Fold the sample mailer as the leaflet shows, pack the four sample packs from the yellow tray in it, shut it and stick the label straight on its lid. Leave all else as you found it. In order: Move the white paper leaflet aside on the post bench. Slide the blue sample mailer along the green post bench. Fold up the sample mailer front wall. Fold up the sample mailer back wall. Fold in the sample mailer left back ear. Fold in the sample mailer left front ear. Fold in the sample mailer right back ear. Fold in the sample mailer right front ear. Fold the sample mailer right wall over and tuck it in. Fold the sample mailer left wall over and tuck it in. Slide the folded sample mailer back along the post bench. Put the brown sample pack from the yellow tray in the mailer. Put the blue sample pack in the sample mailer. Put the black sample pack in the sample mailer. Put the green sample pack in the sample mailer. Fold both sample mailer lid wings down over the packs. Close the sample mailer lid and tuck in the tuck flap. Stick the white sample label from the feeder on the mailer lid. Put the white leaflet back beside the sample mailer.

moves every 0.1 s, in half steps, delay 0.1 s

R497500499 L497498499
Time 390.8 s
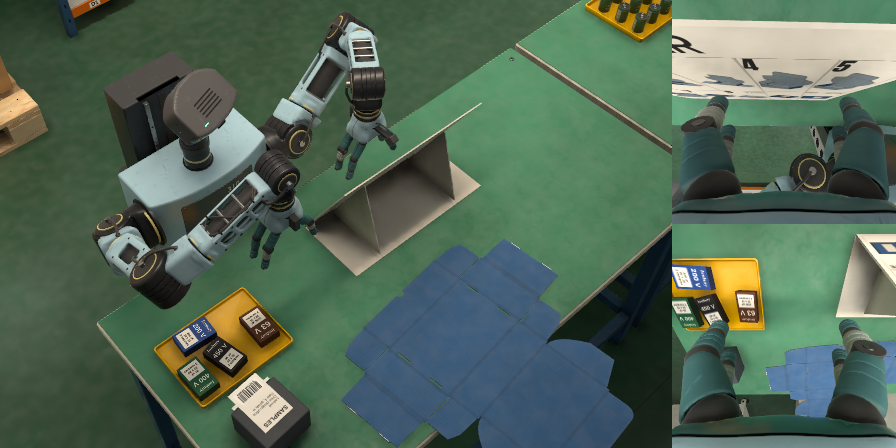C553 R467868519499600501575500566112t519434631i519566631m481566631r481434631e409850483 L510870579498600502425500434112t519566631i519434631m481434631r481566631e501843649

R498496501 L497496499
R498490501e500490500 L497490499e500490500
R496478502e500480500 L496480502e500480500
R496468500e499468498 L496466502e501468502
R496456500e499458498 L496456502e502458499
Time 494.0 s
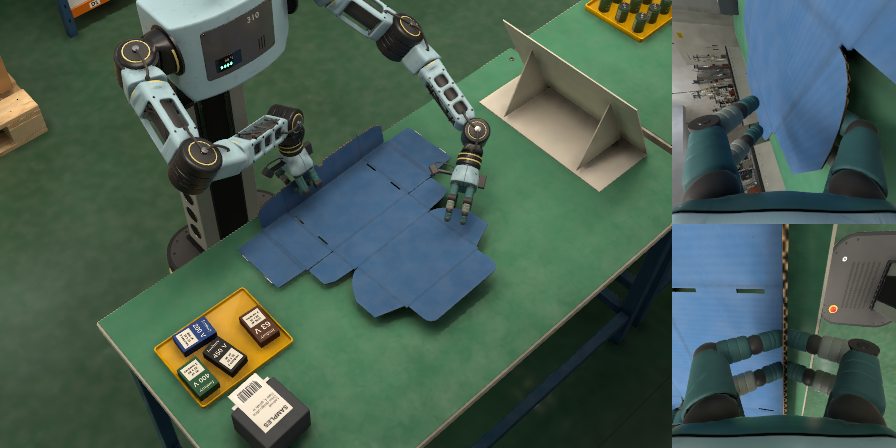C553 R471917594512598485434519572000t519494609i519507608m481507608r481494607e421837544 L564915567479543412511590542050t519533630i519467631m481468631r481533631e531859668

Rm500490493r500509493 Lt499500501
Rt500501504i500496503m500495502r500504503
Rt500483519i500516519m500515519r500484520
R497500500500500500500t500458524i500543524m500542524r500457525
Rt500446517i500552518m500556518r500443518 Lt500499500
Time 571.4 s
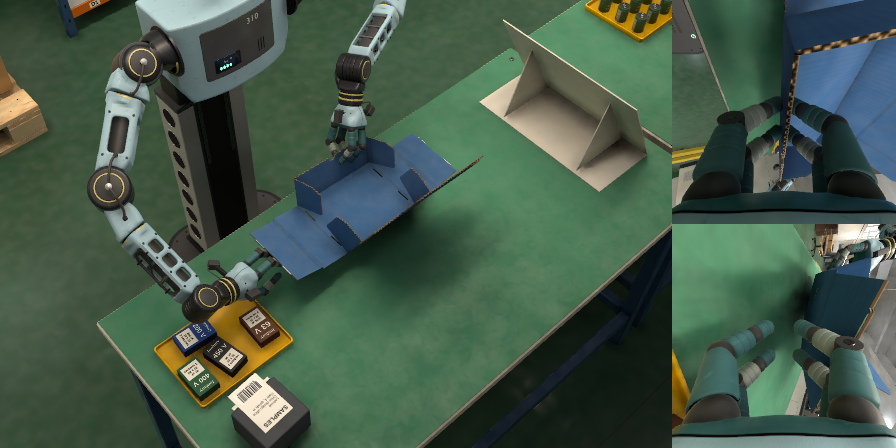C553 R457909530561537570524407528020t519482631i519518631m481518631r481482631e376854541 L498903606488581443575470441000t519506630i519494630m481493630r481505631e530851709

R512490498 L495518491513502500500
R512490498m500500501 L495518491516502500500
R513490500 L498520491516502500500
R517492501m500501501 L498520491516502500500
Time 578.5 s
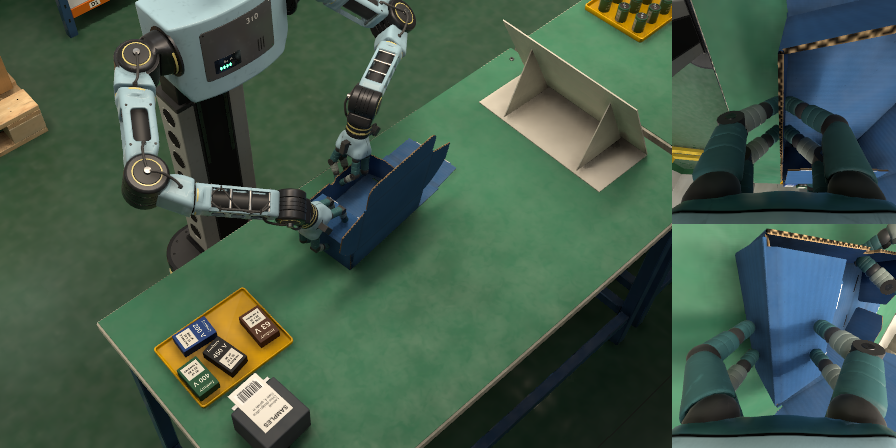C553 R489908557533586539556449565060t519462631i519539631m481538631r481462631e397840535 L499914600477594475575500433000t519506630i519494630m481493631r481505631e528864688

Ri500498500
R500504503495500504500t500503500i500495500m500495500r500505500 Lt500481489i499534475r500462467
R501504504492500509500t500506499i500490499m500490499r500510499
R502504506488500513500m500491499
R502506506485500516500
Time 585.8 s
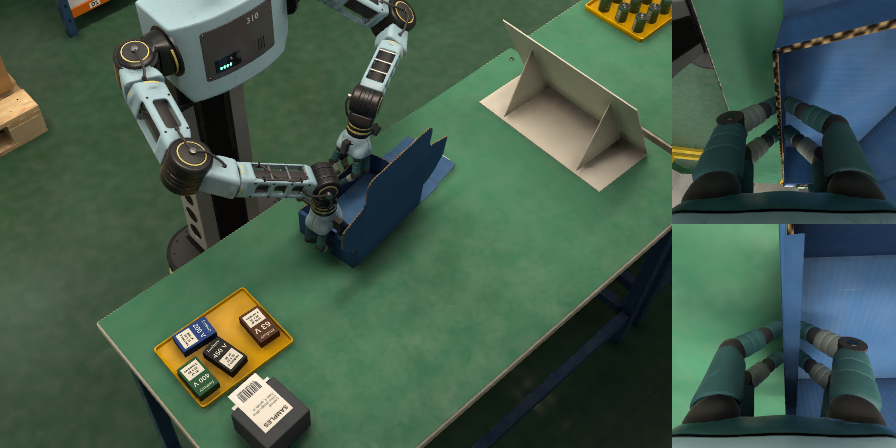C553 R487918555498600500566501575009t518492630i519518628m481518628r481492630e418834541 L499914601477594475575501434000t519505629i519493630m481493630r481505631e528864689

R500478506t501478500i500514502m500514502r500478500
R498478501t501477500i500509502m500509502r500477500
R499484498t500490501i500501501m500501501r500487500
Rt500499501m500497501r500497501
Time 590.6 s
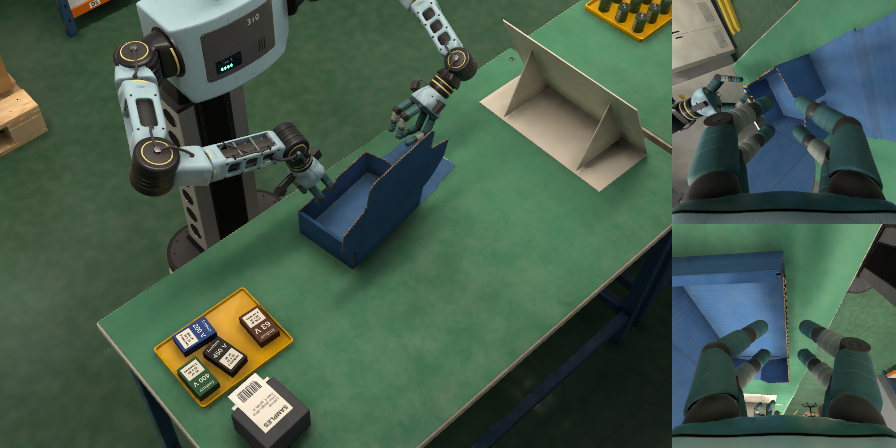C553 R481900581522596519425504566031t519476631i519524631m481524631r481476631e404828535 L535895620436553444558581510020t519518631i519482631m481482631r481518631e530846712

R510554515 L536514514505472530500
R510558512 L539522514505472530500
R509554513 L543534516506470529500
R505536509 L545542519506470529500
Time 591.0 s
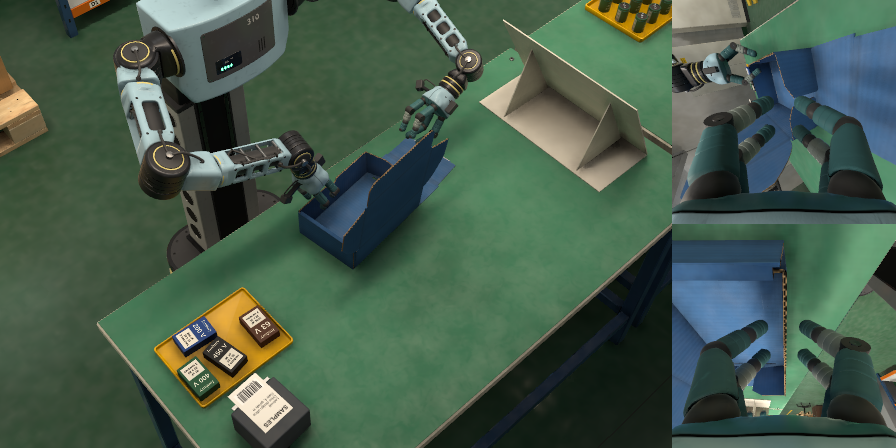C553 R483910584521596520424503565031t519476631i519524631m481524631r481476631e408833537 L542899622438543435539589521020t519518631i519482631m481482631r481518631e529849712

L544542518506472529500
R498506501 L530528514504482520500
L514514507
hold
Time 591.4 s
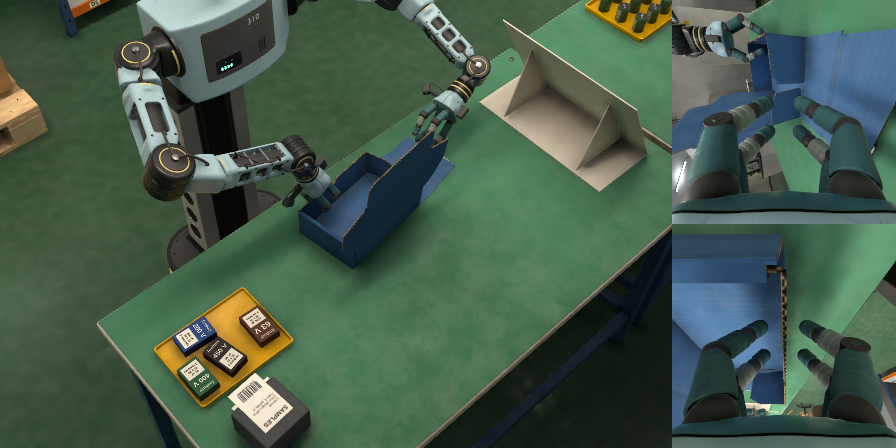C553 R483912584522596520424504565031t519476631i519524631m481524631r481476631e409835537 L548904624441536428524593527020t519518631i519482631m481482631r481518631e528854709

L497500500500498500500
hold
hold
hold
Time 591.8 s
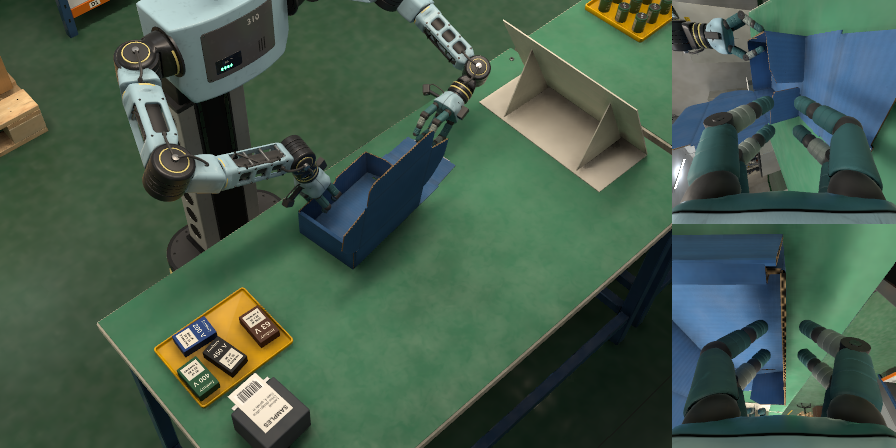C553 R483912584522596520424504565031t519476631i519524631m481524631r481476631e409835537 L548905624441536428524593527020t519518631i519482631m481482631r481518631e528854709

hold
hold
L494496502
hold
L494496502
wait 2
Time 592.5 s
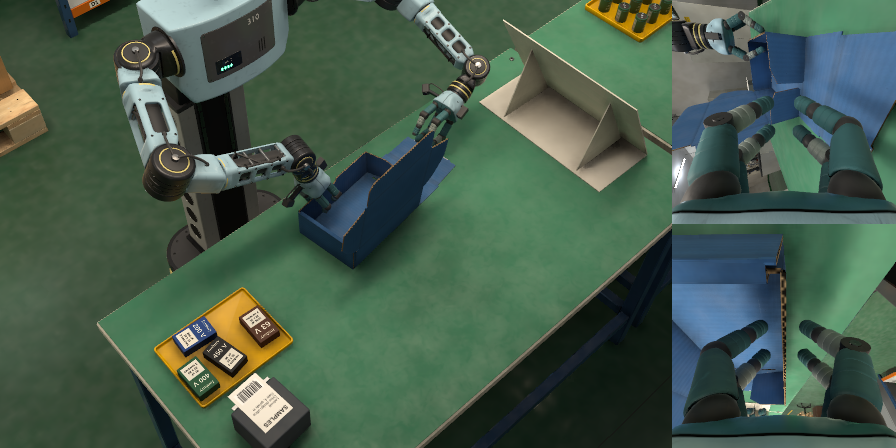C553 R483912584522596520424504565031t519476631i519524631m481524631r481476631e409835537 L548904625441536428524593528020t519518631i519482631m481482631r481518631e528853710

R496498501t500504500i500497500m500497500r500503500
R494498502t500506500i500495500m500495500r500505500
hold
Rt500506500i500495500m500496500r500505500
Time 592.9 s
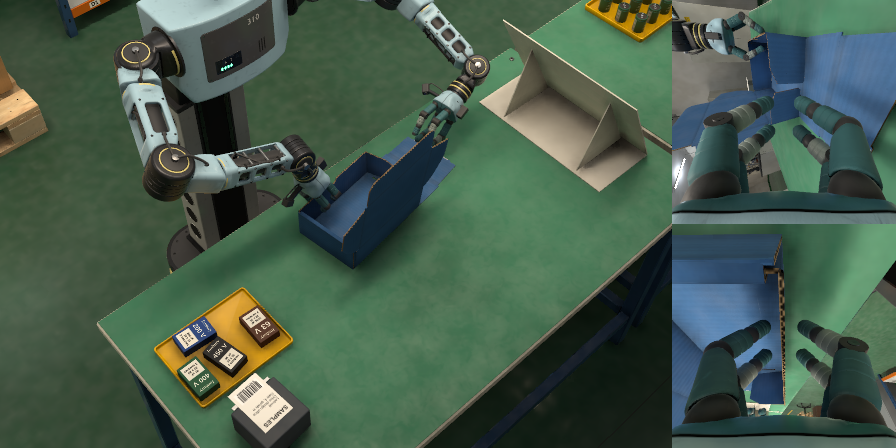C553 R483912585522596520424504565023t519481631i519520631m481520631r481480631e409835537 L548904625441536428524593528020t519518631i519482631m481482631r481518631e528853710

Rt500506500i500495500m500496500r500505500
Rt500506500i500495500m500496500r500505500
Rt500506499i500495500m500496500r500505500
Rt500506499i500495500m500496500r500505500
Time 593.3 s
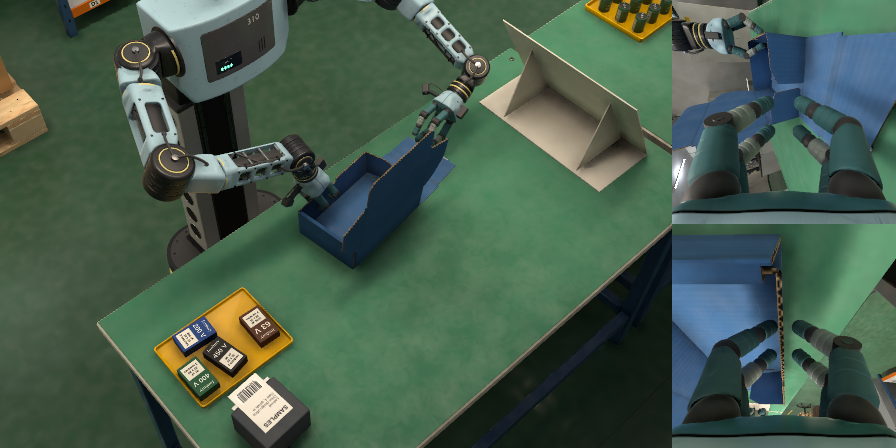C553 R483912585522596520424504565011t519488631i519515631m481516631r481485631e409835537 L548904625441536428524593527020t519518631i519482631m481482631r481518631e528853710

Rt500506500i500495500m500496500r500505500
Ri500495500m500496500r500505500
Rt500505500i500495500m500496500r500505500
Rt500499500i500495500m500496500r500505500
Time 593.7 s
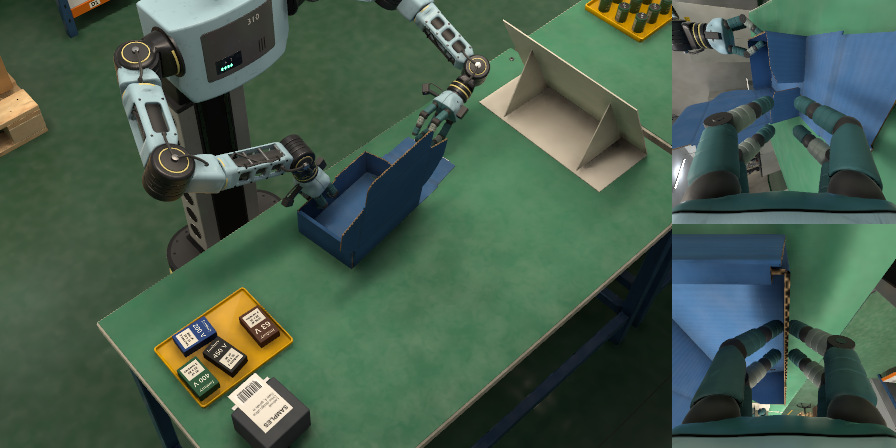C553 R483912585522596520424504565001t519493631i519510631m481512631r481490631e409835537 L548904625441536428524593527020t519518631i519482631m481482631r481518631e528853710

Ri500501500m500496500r500505500
Rt500506498i500493497m500494498r500506498
Rt500517492i500478488m500480489r500520488
Rt500525485i500466476m500468478r500532476
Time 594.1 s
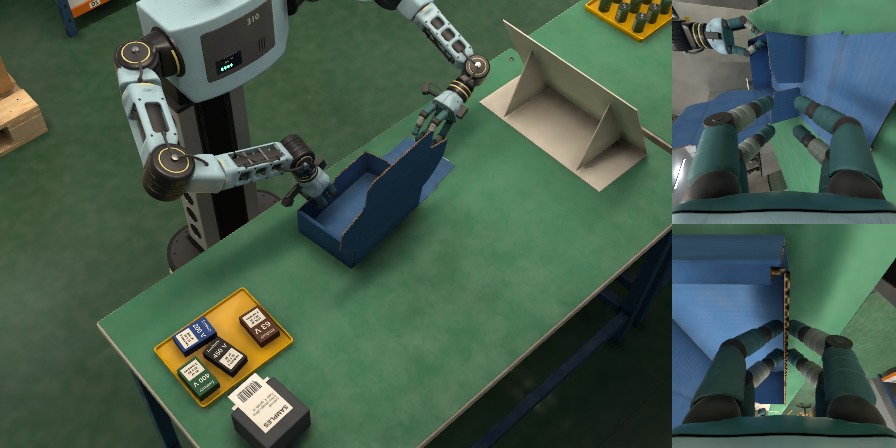C553 R483912585522596520424504565000t519494631i519509631m481509631r481494631e409835537 L548904625441536428524593528020t519518631i519482631m481482631r481518631e528853710

Rt500525483i500463472m500465474r500534473
hold
Ri500464473r500532475
Rt500524485
R495498497
R487498490
R477496480
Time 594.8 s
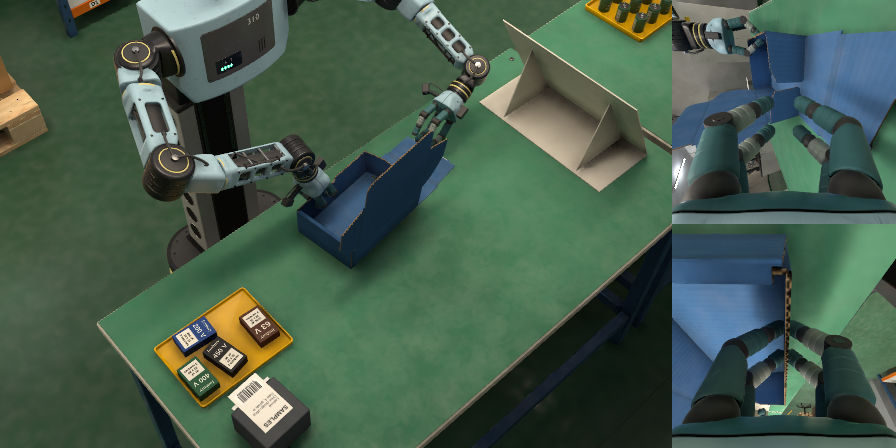C553 R482912584522596520424504565000t519496630i519508631m481508630r481495630e408834537 L548904625441536428524593527020t519518631i519482631m481482631r481518631e528853710

R468498469
R463498460
R461498454e456486488
R461498454
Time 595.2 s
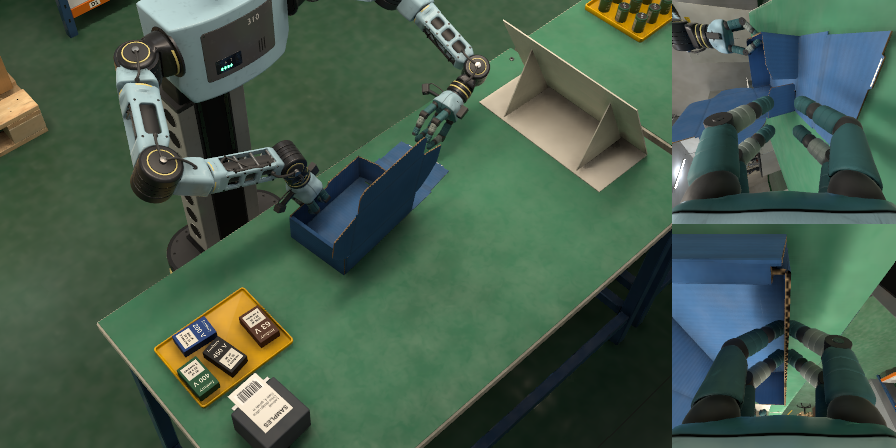C553 R477912578522596520424504565000t519496630i519508631m481508630r481495630e401833535 L548904625441536428524593527020t519518631i519482631m481482631r481518631e528853710

R460498456
R461500460502500499500
R464498465503500497500
R473496471506500495500
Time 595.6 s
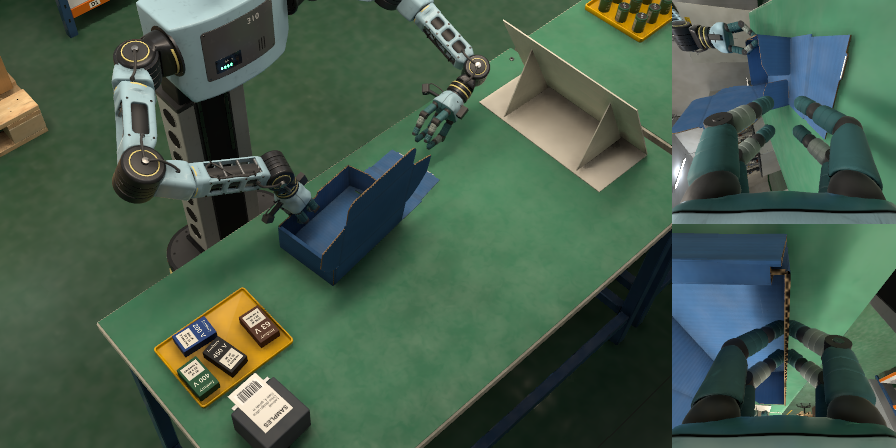C553 R471912571522595521424504565000t519496630i519508631m481508630r481495630e393832533 L548904625441536428524593527020t519518631i519482631m481482631r481518631e528853710

R480492480511500491500
R487488488515500487500
R488484489517502486500
R491484489518500484500 L497502500
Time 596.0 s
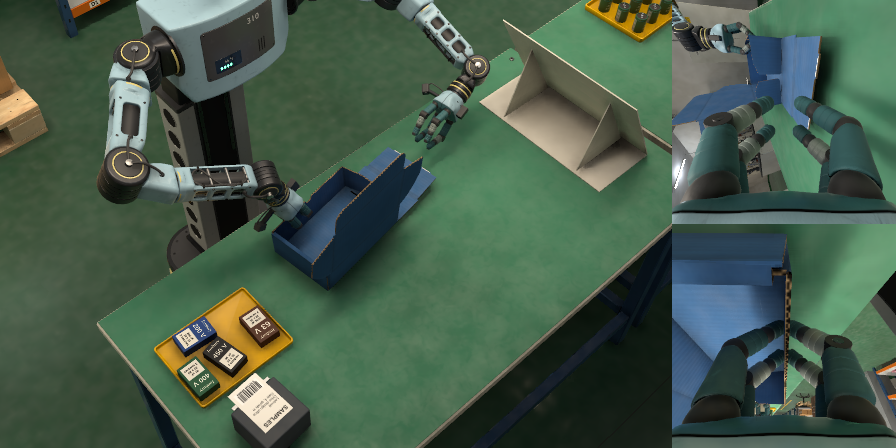C553 R468910568528592527424504565000t519496630i519508631m481508630r481495630e385832533 L548904625441536428524593527020t519518631i519482631m481482631r481518631e528853710

R488486489517500486500 L497512500
R489488491517500486500 L496522498
R489490491512500487500 L495530497
R492490494511500488500 L492532494
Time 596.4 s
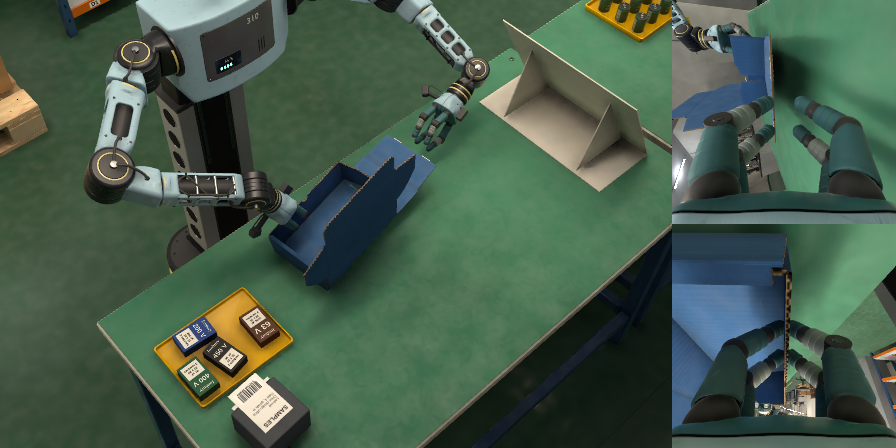C553 R467908566535587536424504565000t519496630i519508631m481508630r481495630e378833534 L548908624441536428524593527020t519518631i519482631m481482631r481518631e528855708

R493492495509500492500 L489532491
L489526491
R496498498
Ri500463472r500532476
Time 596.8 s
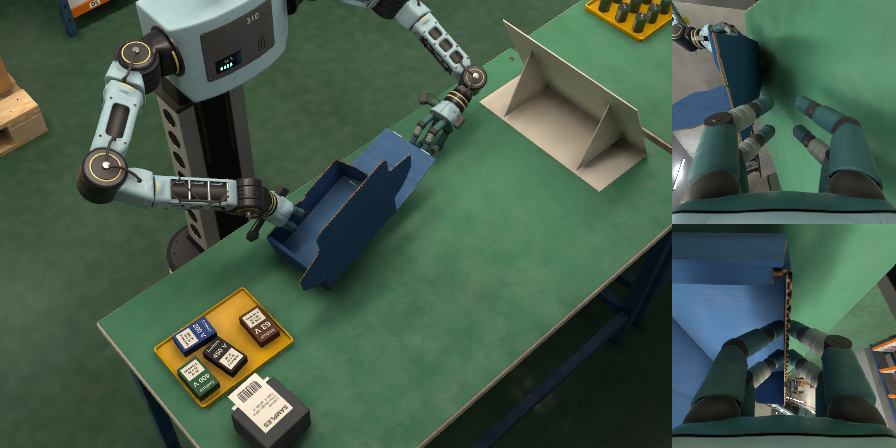C553 R466907566538584539424503565000t519496630i519508631m481508630r481495630e376834534 L546912623441536428524593527020t519518631i519482631m481482631r481518631e527858706

hold
R498498501500502497500
hold
hold
hold
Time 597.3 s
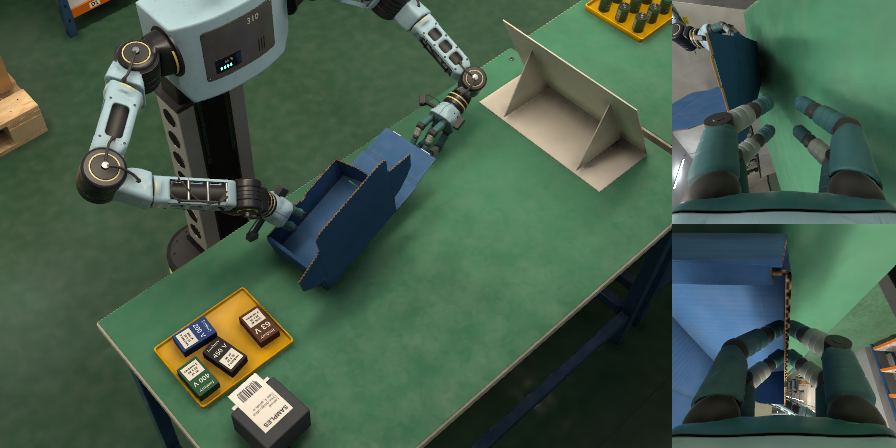C553 R467907566539584539425504566000t519496630i519508631m481508630r481495630e375834534 L546912623441536428524593528020t519518631i519482631m481482631r481518631e527858706

hold
hold
hold
R497498503
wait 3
L489498491
L479498481
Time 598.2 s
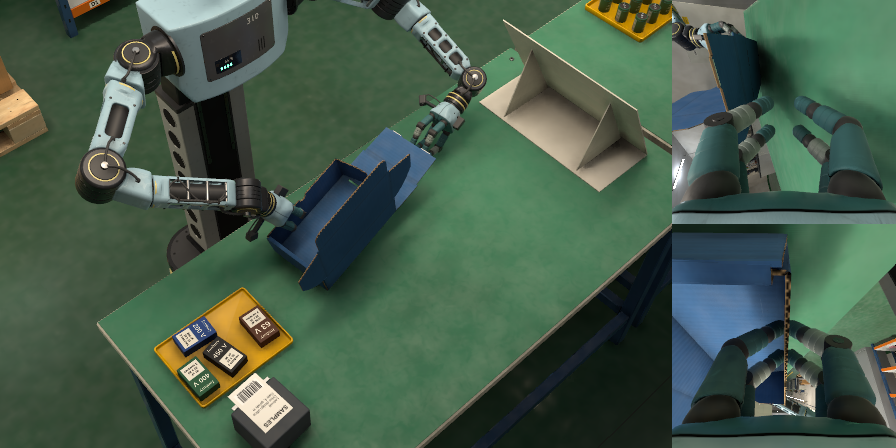C553 R466907566539584539425504566000t519496630i519508631m481508630r481495630e375834534 L546912622441536428524593528020t519518631i519482631m481482631r481518631e527858706

L471500472
L468500469
Rr500531477 L470500468
R498500501 L473500471
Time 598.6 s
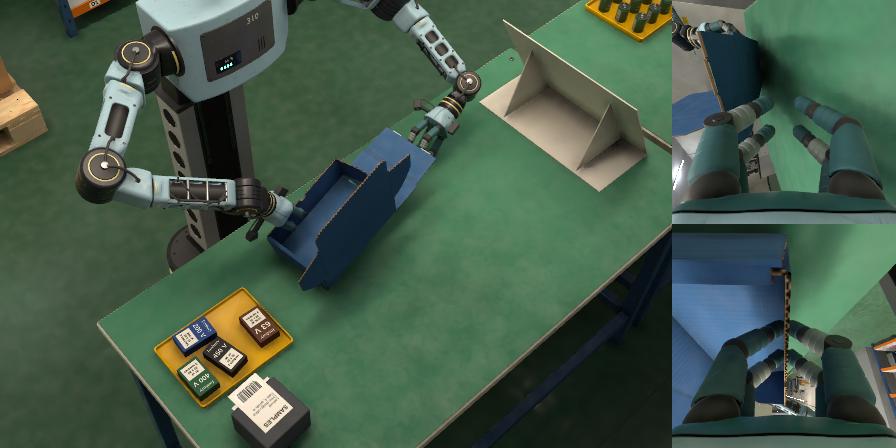C553 R466907566539584539425504566000t519496630i519508631m481508630r481495630e375834534 L542913617441536428524593528020t519518631i519482631m481482631r481518631e526859706

R500502503498500501500 L479496478
R501504504495500504500 L487494488
R502506506492500506500 L493490495
R504508507491500508500 L496490498
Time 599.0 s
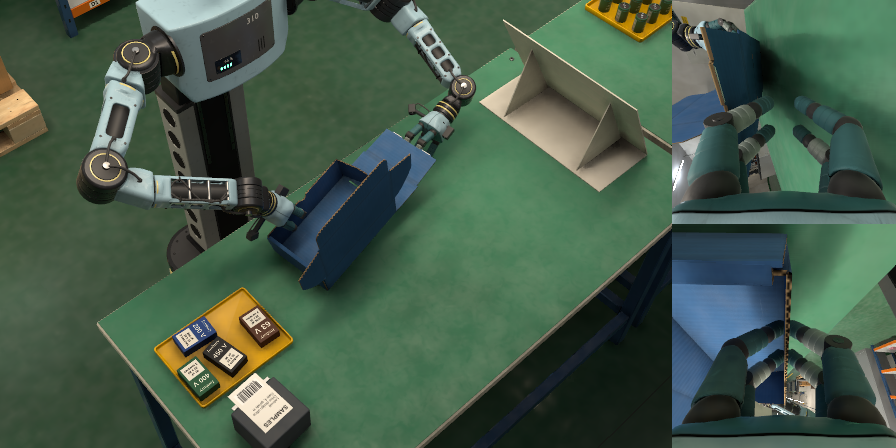C553 R467907566537585537425504566000t519496630i519508631m481508630r481495630e377833534 L539912614441536428524593528020t519518631i519482631m481482631r481518631e526859705

R505508509489500509500e532490494 L495488497
R505508509489500509500 L493488495
R505508509488500510500 L492486494
R505508509488500510500 L492486494
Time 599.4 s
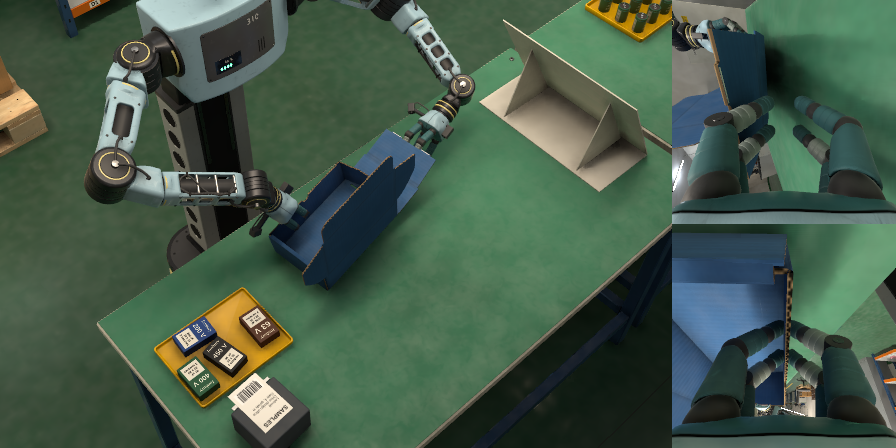C553 R468909568532589532425504566000t519496630i519508631m481508630r481495630e382832533 L539910614441536428524593528019t519518631i519482631m481482631r481518631e527859706

R505508509488500510500i500463471 L489488491
R505508509488500510500 L488490489
R504508507488500510500 L485490489
R504508507488500510500 L485490489i500499501
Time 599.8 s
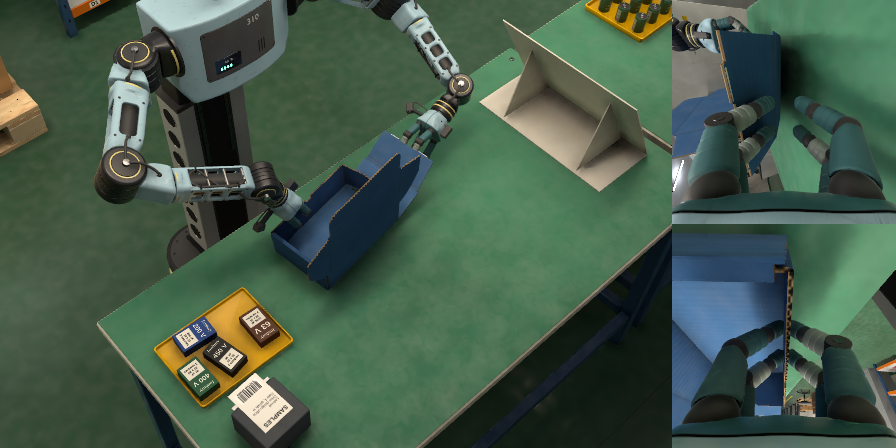C553 R469911569527593525424504565000t519496630i519508631m481507630r481495630e387831533 L537909612441536428524593528019t519518631i519483631m481482631r481518631e527859707

R502508506489500509500 L487492490
R501508504492500506500 L489494491i500498501
R500504503494500505500
L495496497
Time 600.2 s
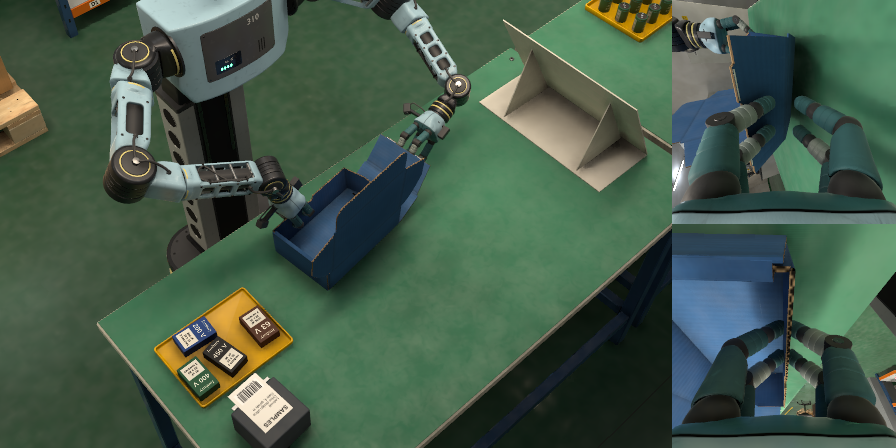C553 R470912570523595521424504565000t519496630i519508631m481508630r481495630e391831533 L536908610441536428524593527019t519518631i519483631m481482631r481518631e527858707

hold
Li500497500
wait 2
L489496491498500501500t500512501i500484500m500487500r500512500
Ri500463470r500530478 L482494482497500503500t500520500i500473499m500480500r500520500
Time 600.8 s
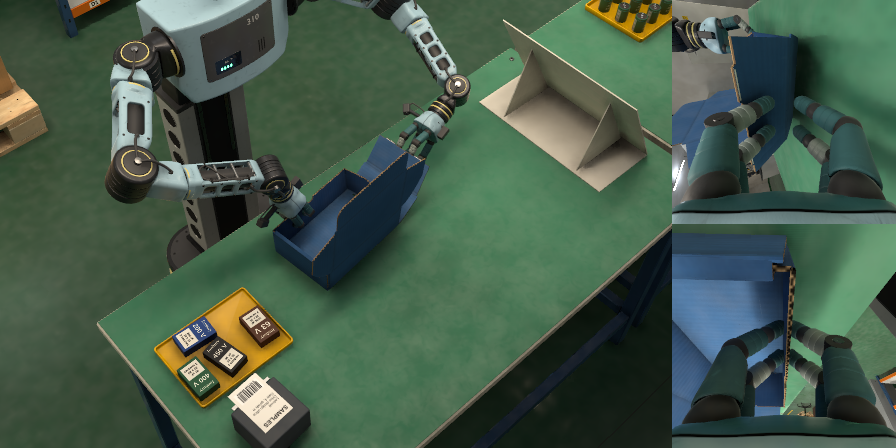C553 R470912570522595520424504565000t519496630i519508631m481507630r481495630e391831533 L535908610441536428524593527020t519518631i519482631m481482631r481518631e527859706

L474492472495500504500i500470498
L471490472495500504500i500475498
L470488471495500504500i500483497
L470484471i500490498
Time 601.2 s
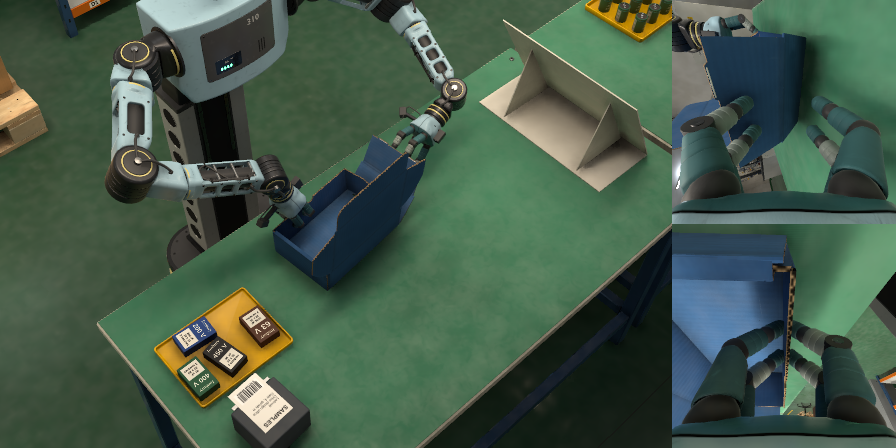C553 R470912570522595520424504565000t519496630i519508631m481507630r481495630e391831533 L532906606440533427522594525066t519537631i519455630m481464631r481537631e526860705

L473482471497500503500i500495499
L473482471497500503500i500500501
L473484471497500503500i500503501
L471488469497500503500i500505502
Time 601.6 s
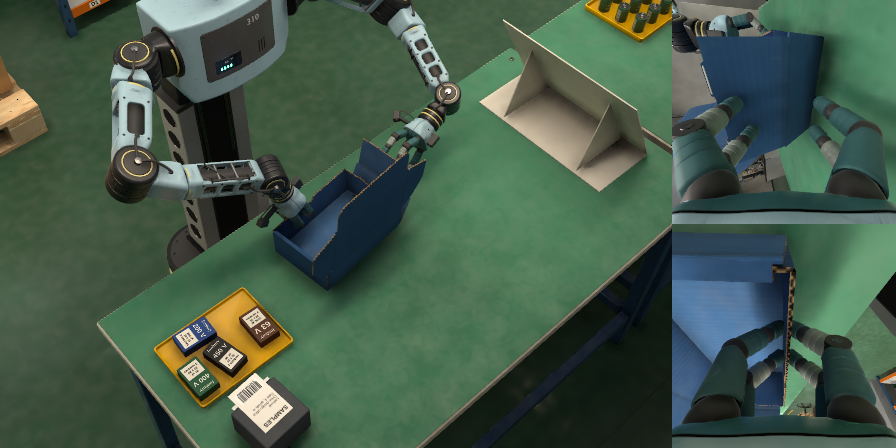C553 R470912570522595520424504565000t519496630i519508630m481507630r481495630e392831533 L527904601440531426520595523071t519538631i519451629m481463631r481538631e526862703

L471490469i500506502
L471492469i500507502
L474494472497500500500i500507501
L474494472i500507501
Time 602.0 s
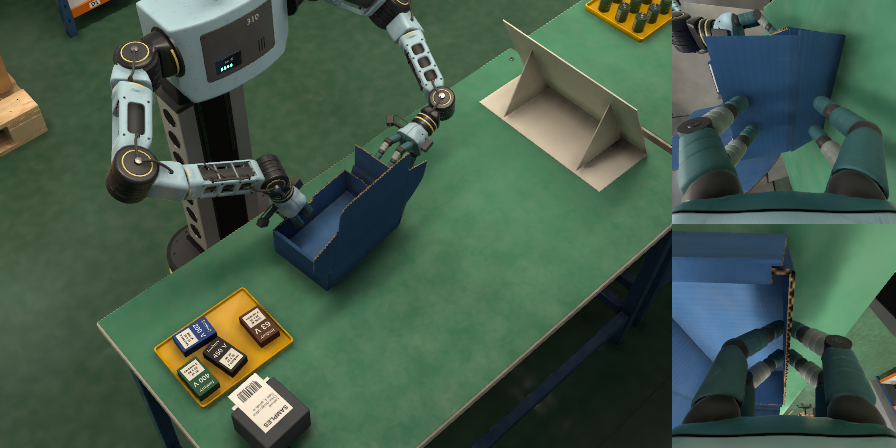C553 R470912570522596520424504565000t519496630i519508630m481507630r481495630e392831533 L523902595439529426519596522065t519538631i519457631m481463631r481538631e526863701

L476496475498498501500i500506500
L478498477498498501500i500505500
L479502481i500504500e490516485
L480502483498500501500
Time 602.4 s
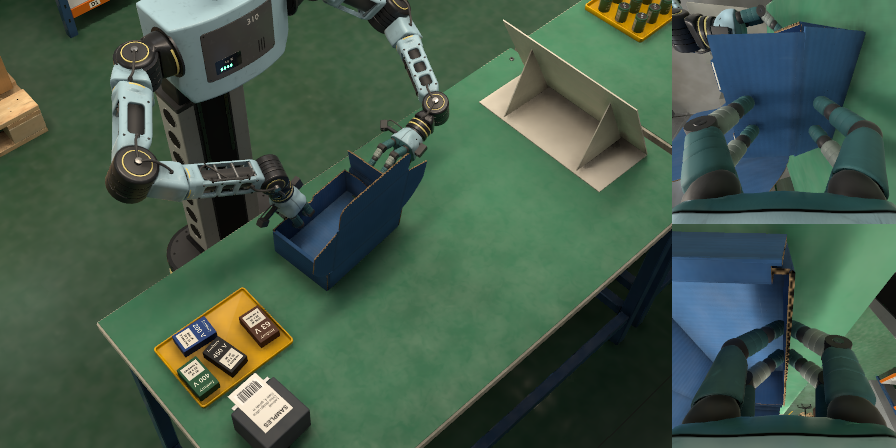C553 R470912570522596520424504565000t519496630i519508630m481507630r481495630e392831533 L519902591439528426518596521060t519538631i519462631m481463631r481538631e525865699

L487500488
L492500494
Li500501500
hold
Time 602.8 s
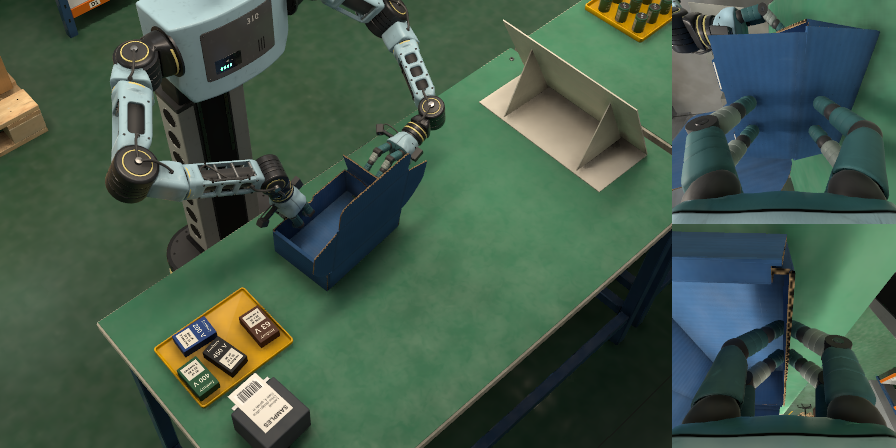C553 R470912570522596520424504565000t519496630i519508630m481507630r481495630e392831533 L517902589439527425518596521058t519538631i519463631m481463631r481538631e524867698

hold
Li500500499
R498500501
R498502501 Li500499500
R498506501
R498508501
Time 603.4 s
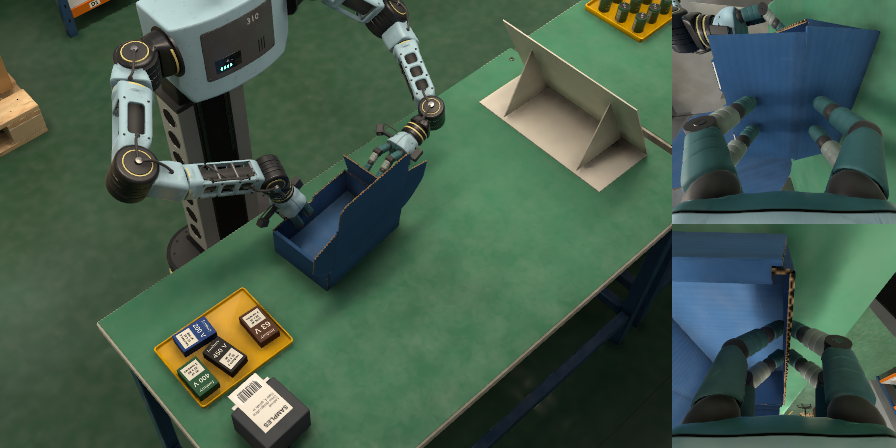C553 R470912570522596520424504565000t519496630i519508630m481507630r481495630e392831533 L517902589439527425518596521058t519538631i519463631m481463631r481538631e524867698

R498508501r500530479
R497508500 Li500499500
Li500498500
hold
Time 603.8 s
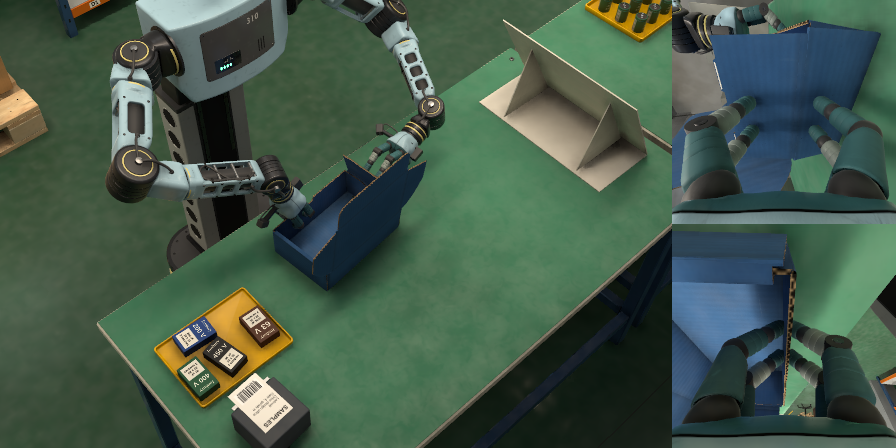C553 R470913570522595520424504565000t519496630i519508630m481507630r481495630e392831533 L517902589439527425518596521059t519538631i519463631m481463631r481538631e524867698

R498506501
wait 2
L493498495508502494500
L491496492514504485500
L488496489520506480500
L487498488523506478500
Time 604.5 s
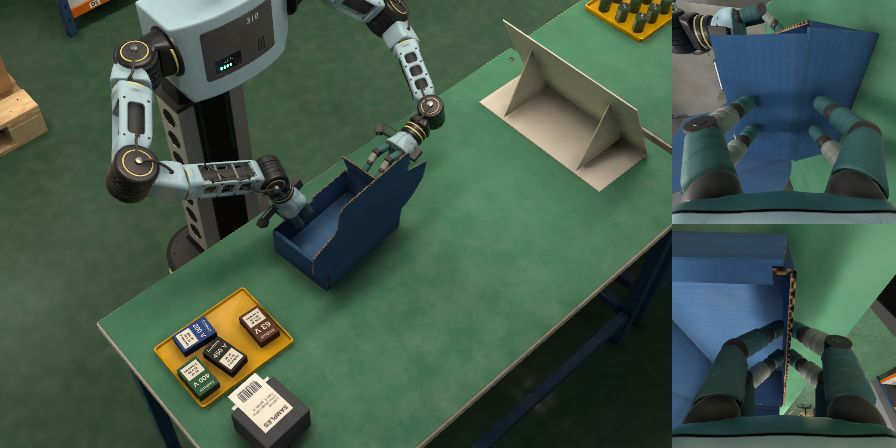C553 R470913570522596520424504565000t519496630i519508630m481507630r481495630e392831533 L516902588439533428522594525060t519538631i519462631m481462631r481538631e526864697

L488500489525504476500
L489500491525502476500
L491500492526500478500i500501500
L491502492526500478500
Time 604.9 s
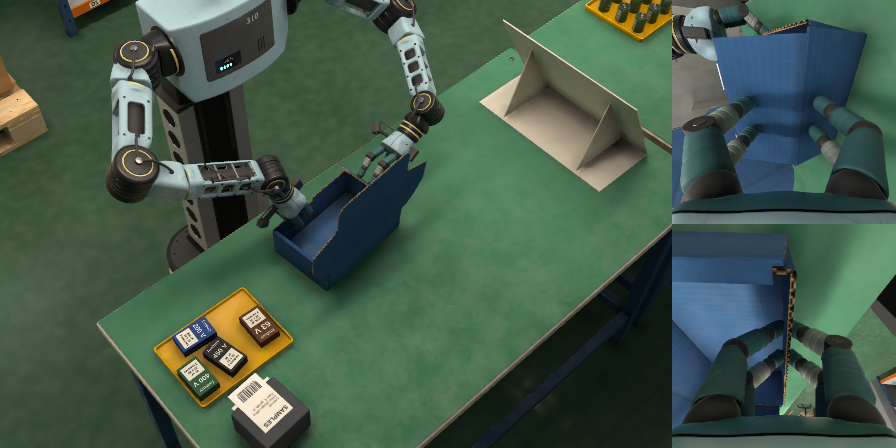C553 R470913570522596520424504565000t519496630i519508630m481507630r481495630e392831533 L515902587443550435535586537060t519538631i519461631m481462631r481538631e530860695

L491504492525500476500
L491506492525502476500
L491508492525502476500
L491510492526500478500
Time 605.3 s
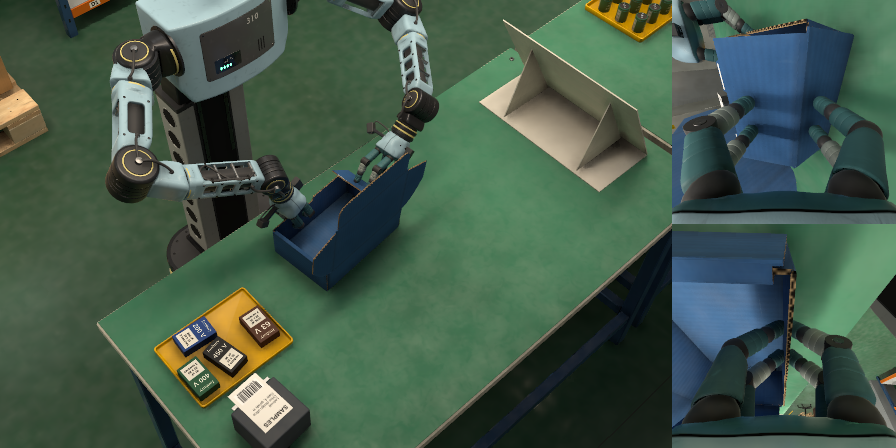C553 R470913570522596520424504565000t519496630i519508630m481507630r481495630e392831533 L514904586451566443545575548060t519538631i519462631m481461631r481538631e533857690

L491512492525500476500
L492514491523500478500
L494522492523500478500
L494528492523500478500
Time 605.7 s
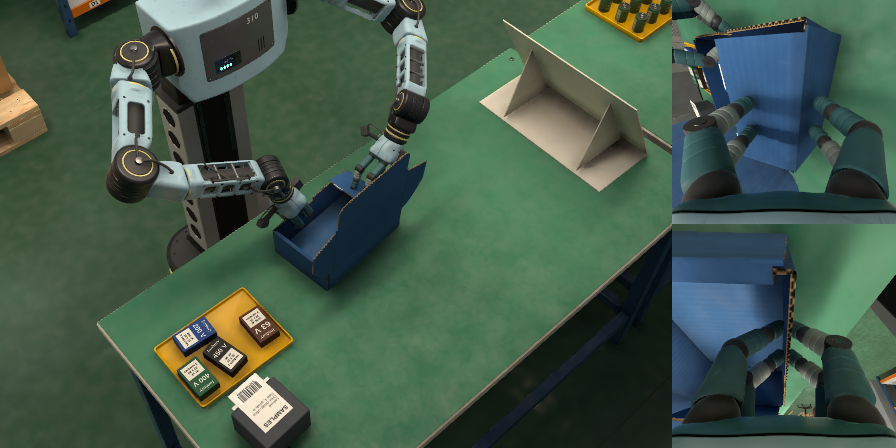C553 R470913570522596520424504565000t519496630i519508630m481507630r481495630e392831533 L513906584461579453554561558060t519538631i519462631m481461631r481538631e534856684

Ri500462469r500529480 L496524495m500502500
hold
L500504500503500497500
hold
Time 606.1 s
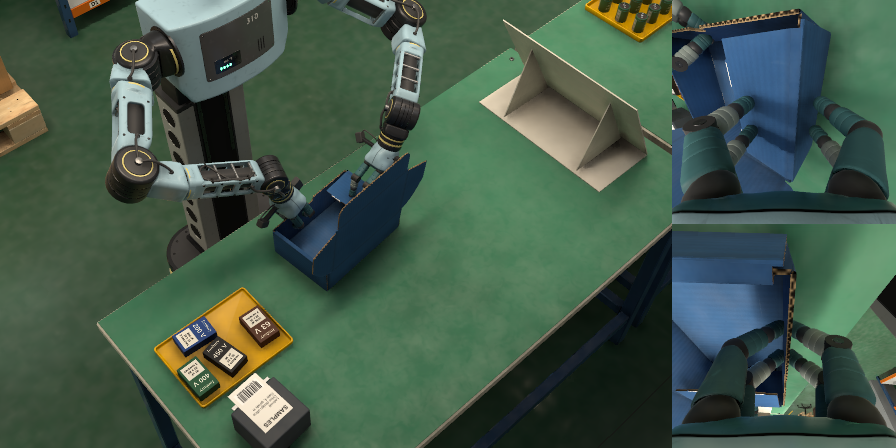C553 R470913570522595520424504565000t519496630i519508630m481507630r481495630e392831533 L512910584467586460559552563060t519538631i519462631m481461631r481538631e534857681

Lm500502500
hold
L497502500505500496500t500497500i500505500m500505500r500495500
L497502500509500492500t500493500i500510499m500510499r500490499
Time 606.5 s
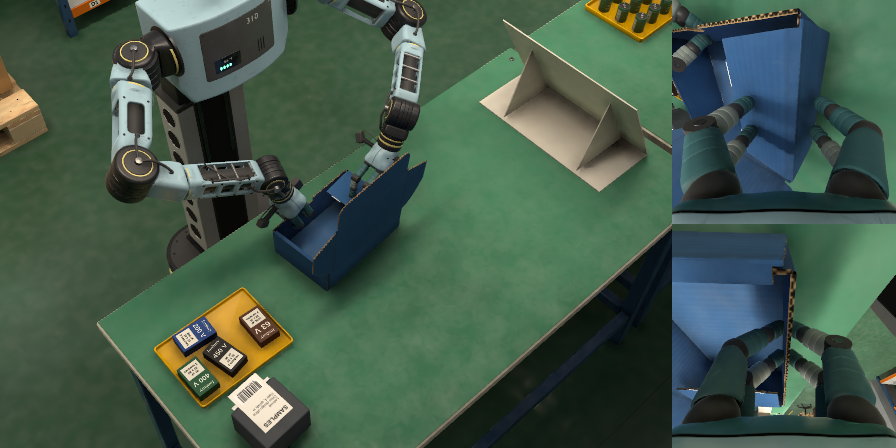C553 R470913570522595520424504565000t519496630i519508630m481507630r481495630e392831533 L513910584467586461559551563060t519538631i519462631m481461631r481538631e534857680

L499502498514500488500
L500502500515500484500t500494500i500510499m500510499r500491499
L499502498517500483500
L497504500517500483500t500497500
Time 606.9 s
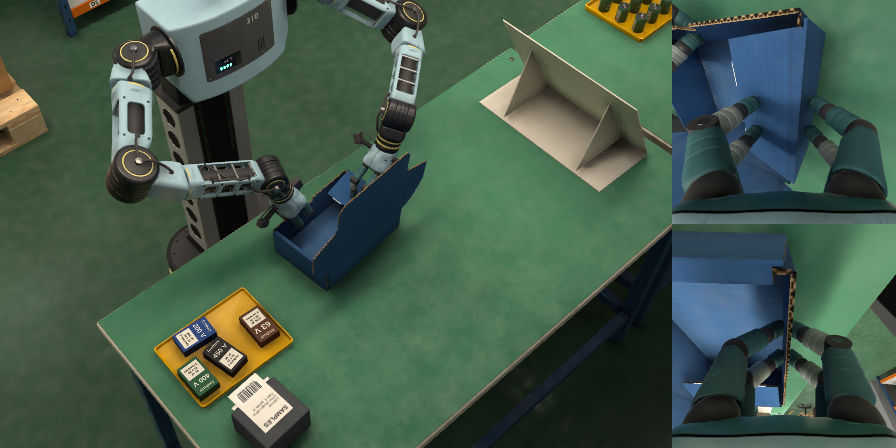C553 R470913570522595520424504565000t519496630i519508630m481507630r481495630e392831533 L513910584473591467562542566047t519532631i519469630m481468630r481531631e535856676

L497504500517500483500t500499500i500502500m500502500r500496500
L497504500517500483500i500500501m500499500r500499500
L497506500518500484500t500501500i500498500r500501500
L499508498520500483500t500502500m500498500
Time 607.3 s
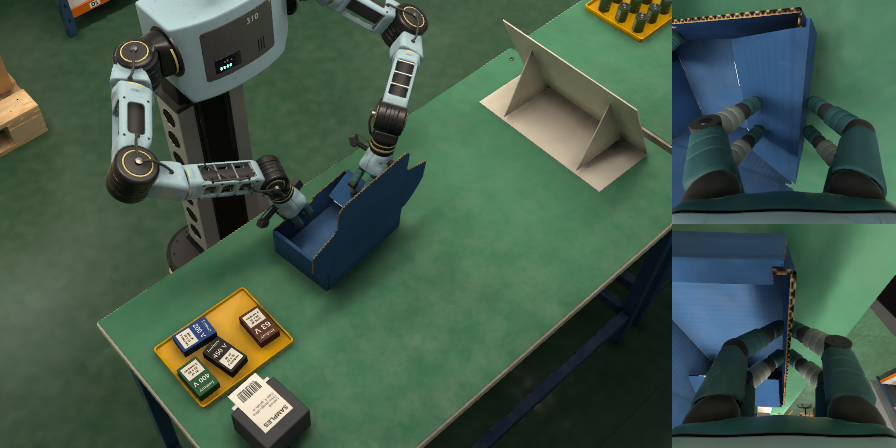C553 R470913570522596520424504565000t519496630i519508630m481507630r481495630e392831533 L513911584482596477565529570045t519531631i519470631m481469630r481530631e534856670

L499512498518500484500i500497500m500497500r500503500
L500500500500500500500i500497501m500498501
Lm500498501
hold
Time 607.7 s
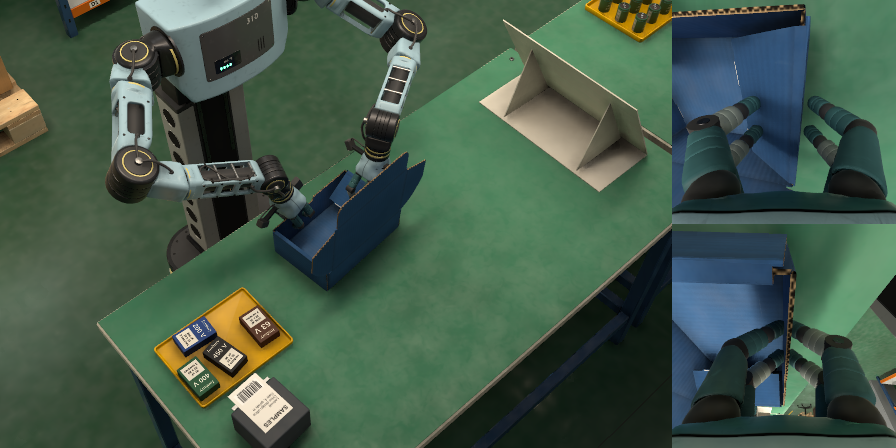C553 R470913570522595520424504565000t519496630i519508630m481507630r481495630e392831533 L513912584487598483567522571049t519532631i519467631m481467631r481532631e534856668

L500498503497500503500m500500501
L498500501
hold
Li500501500m500501500
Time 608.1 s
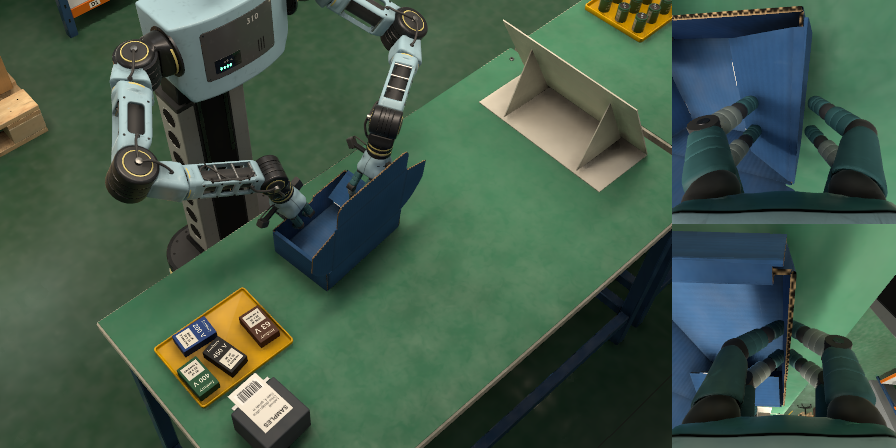C553 R470913570522595520424504565000t519496630i519508630m481507630r481495630e392831533 L513911584485597480566525571051t519532631i519466631m481466632r481533631e534856669

L498504501505500496500
L498508501509500489500m500502500
L497512500514500485500i500502500
L497514500515500484500
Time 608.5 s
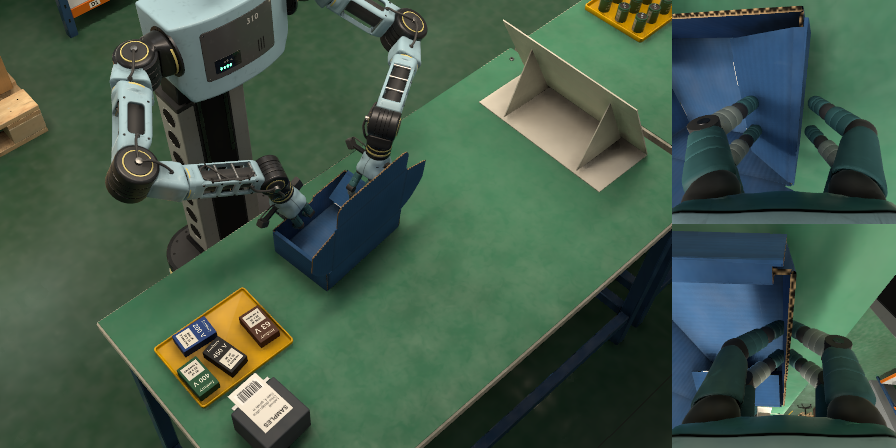C553 R470913570522595520424504565000t519496630i519508630m481507630r481495630e392831533 L513912584489598484567519572050t519532631i519466631m481466631r481533631e534856667

L497516500515500484500
L498516501512500487500
L503516503512500490500
L503516503509500492500
